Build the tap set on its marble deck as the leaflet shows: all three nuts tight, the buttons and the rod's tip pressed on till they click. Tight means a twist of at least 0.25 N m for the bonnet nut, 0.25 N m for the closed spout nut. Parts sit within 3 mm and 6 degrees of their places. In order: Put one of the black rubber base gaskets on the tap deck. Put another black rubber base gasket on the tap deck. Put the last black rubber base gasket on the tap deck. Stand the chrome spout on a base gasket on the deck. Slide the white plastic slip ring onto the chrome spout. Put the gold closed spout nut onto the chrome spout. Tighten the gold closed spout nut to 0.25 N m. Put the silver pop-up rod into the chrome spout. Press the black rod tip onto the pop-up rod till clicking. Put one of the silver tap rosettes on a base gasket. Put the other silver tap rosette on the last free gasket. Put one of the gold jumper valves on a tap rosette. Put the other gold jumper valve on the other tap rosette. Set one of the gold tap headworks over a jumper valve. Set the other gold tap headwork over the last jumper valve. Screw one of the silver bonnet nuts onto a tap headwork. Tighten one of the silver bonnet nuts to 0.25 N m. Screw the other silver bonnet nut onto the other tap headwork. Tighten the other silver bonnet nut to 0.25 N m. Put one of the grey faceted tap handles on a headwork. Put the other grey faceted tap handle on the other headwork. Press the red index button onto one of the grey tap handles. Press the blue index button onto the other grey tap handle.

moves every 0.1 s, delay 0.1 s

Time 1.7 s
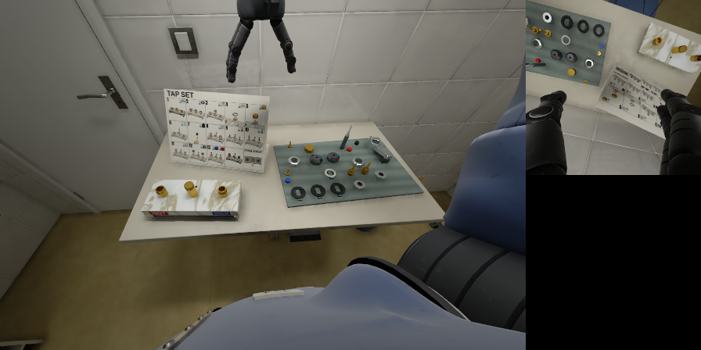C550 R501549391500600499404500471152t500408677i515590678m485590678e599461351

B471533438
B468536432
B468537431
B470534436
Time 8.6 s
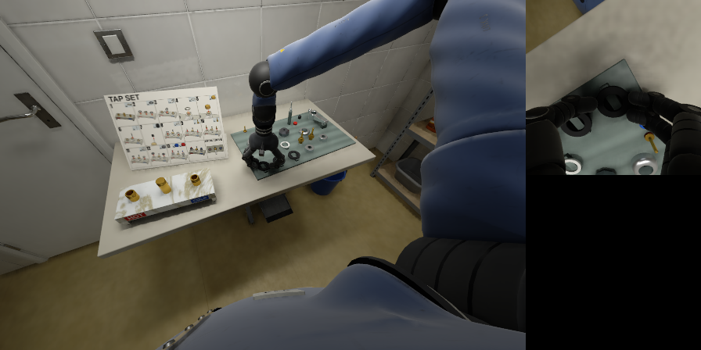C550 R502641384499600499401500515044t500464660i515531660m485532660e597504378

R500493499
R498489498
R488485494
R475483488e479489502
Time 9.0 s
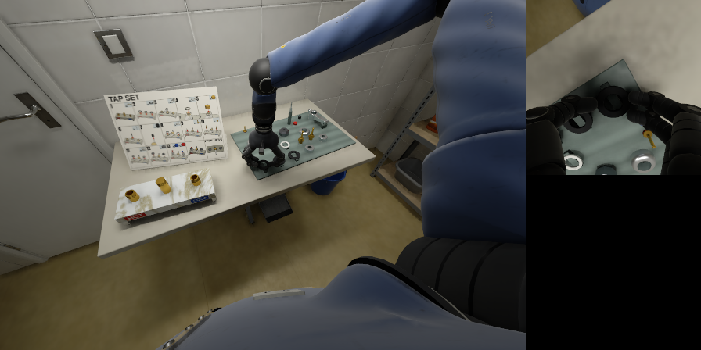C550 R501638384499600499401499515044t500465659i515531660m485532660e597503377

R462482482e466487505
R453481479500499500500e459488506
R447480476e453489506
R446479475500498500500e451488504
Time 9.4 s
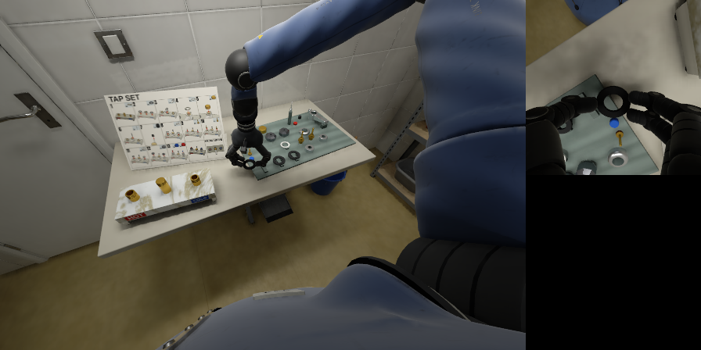C550 R485631377500600500401500515044t500465659i515531660m485532660e584497379

R445478474500498500500e450488502
R444478474499497500500e450489500
R443479474499497501500e450489497
R444480474500497501500
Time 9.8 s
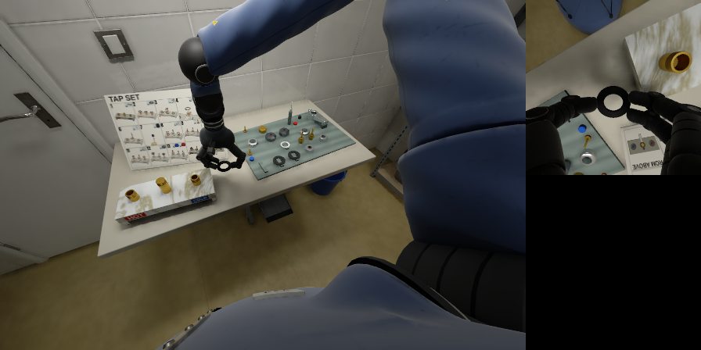C550 R462622367500600499401500511044t500465659i515531660m485532660e562491379

R443481474500497500500
R444483474500497500500e448494493
R442485474500497501500e448494490
R442487473500497501500e447496488
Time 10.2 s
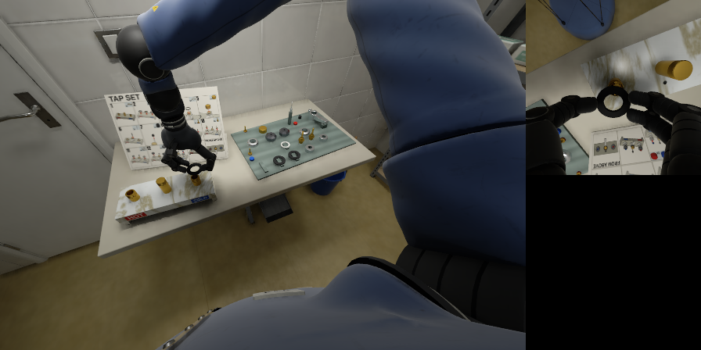C550 R439615357500600500400500507044t500465659i515531660m485532660e539487376

R442492472e445501488
R441497473500498501500e444505487
R441500473500497501500e444507485
R443501474e447509483
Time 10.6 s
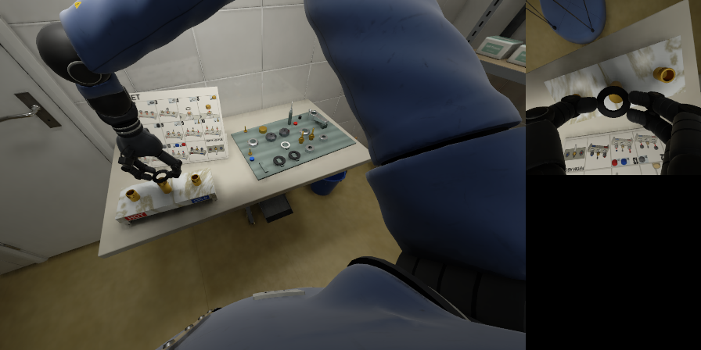C550 R415613346500600500400500504044t500465659i515531660m485532660e516486370

R449505476500499501500e452511484
R458511480500499501500e459514487
R471513486
R481513490
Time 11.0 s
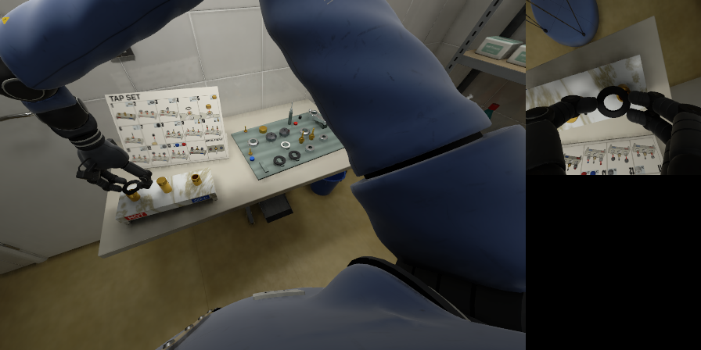C550 R395616337501600499400501502044t500465659i515531660m485532660e495489363

R491507495
hold
hold
hold
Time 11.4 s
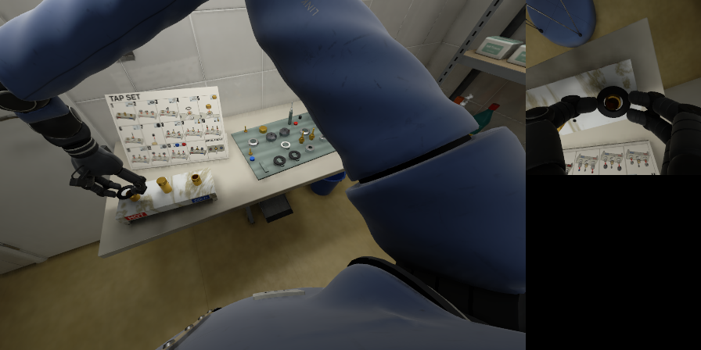C550 R392619336500600499400500502044t500465659i515531660m485532660e490493362

hold
hold
R500500499
R501500500
hold
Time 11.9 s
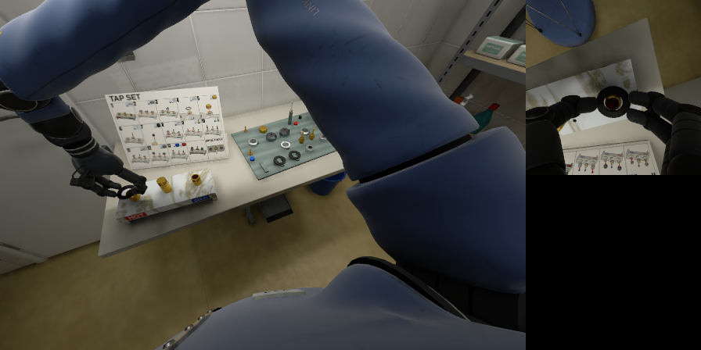C550 R392619336500600499400500502044t500465659i515531660m485532660e490493362

hold
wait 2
R499501500501500500500
R499502502502500499500
R499503503502500499500
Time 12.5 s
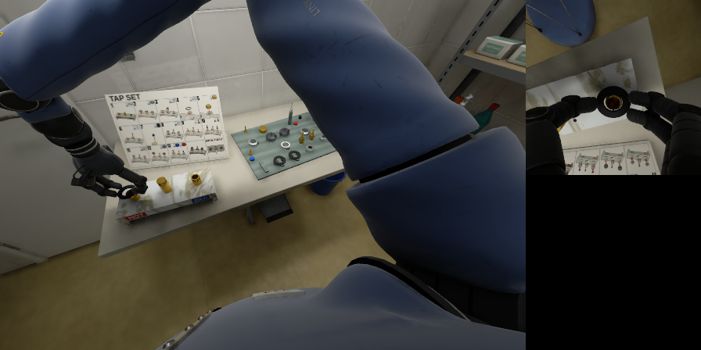C550 R392619336500600500400500502044t500465659i515531660m485532660e490493362

R500503503502500500500
R500504501
R500504500501500500500
R500505499
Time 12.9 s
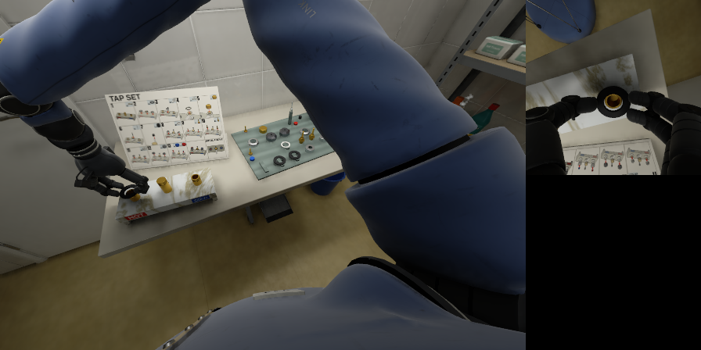C550 R392621338500600502400500502044t500465659i515531660m485532660e489493362

R500505499
R500505499
R500505499
R500505499
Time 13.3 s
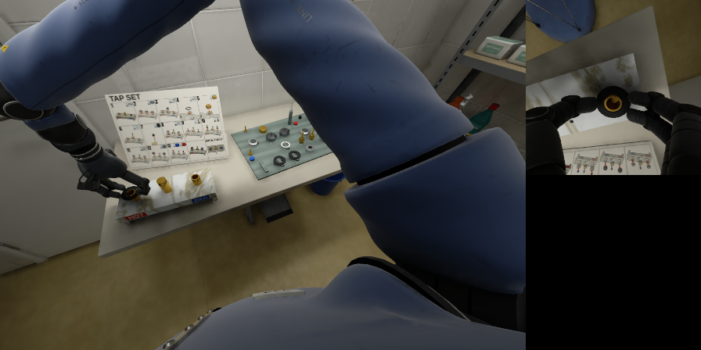C550 R392623338500600503400500502044t500465659i515531660m485532660e488495362

R500505499
R500505499
R500505499
R500505499e498502500
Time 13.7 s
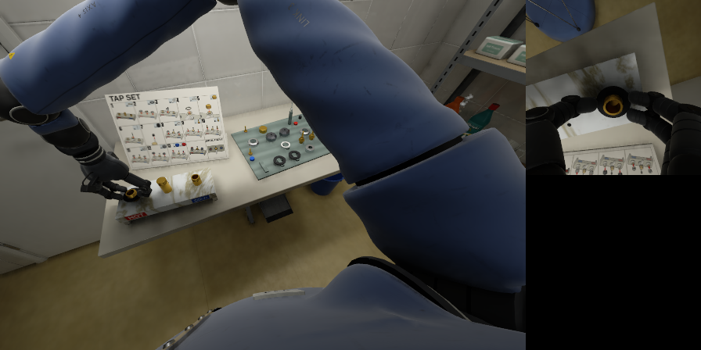C550 R391626338500600503400500502044t500465659i515531660m485532660e487497362

R500504498
R500504498
R500505499
R500505499
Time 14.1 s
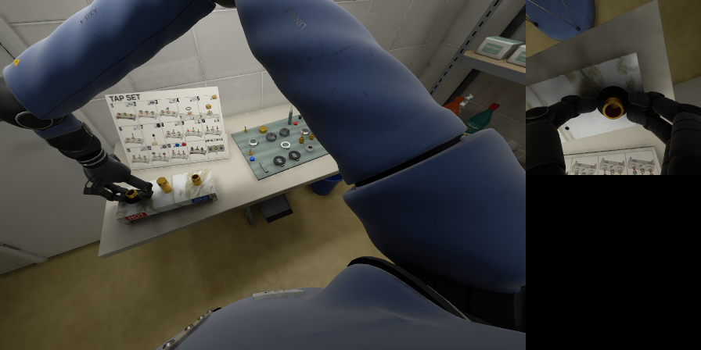C550 R392628338500600503400500502044t500465659i515531660m485532660e486497362

R500503499
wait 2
Ri500497499m500496499
Rt500502500i500499500m500499500
Rt500500501i500501500m500501500
